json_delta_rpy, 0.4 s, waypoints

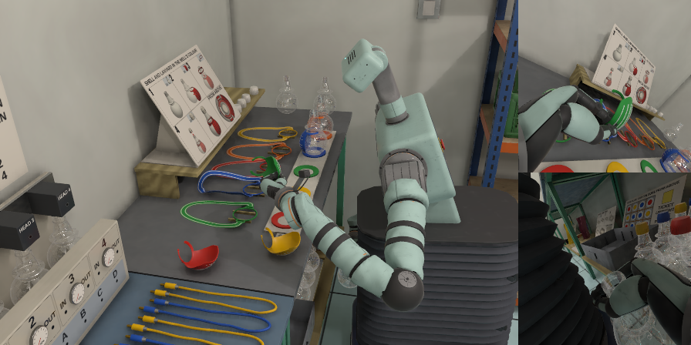R 209 -166 372, -48 77 -42, 85 53 0, 0, tips 13 33 103, 20 39 104, 5 46 103. L 453 195 939, -10 -99 -13, -99 10 -1, 0, tips 12 -31 104, 20 -39 104, 5 -41 105. Base. Camera 270 1400 1596, 17 -87 -47, -98 -17 -5

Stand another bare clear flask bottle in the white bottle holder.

{"right": {"position": {"x": -9.1, "y": 2.7, "z": -0.5}, "thumb": {"thumb_x": 2.0, "thumb_y": 7.4, "thumb_z": -2.0}, "index": {"index_x": -2.6, "index_y": -5.5, "index_z": -2.3}, "middle": {"middle_x": 0.0, "middle_y": -0.5, "middle_z": 0.0}}, "left": {"position": {"x": -0.1, "y": -0.2, "z": 0.1}, "thumb": {"thumb_x": 4.9, "thumb_y": -22.9, "thumb_z": -10.0}, "index": {"index_x": -5.3, "index_y": 12.7, "index_z": -6.5}, "middle": {"middle_x": -0.5, "middle_y": 9.8, "middle_z": -5.9}}}
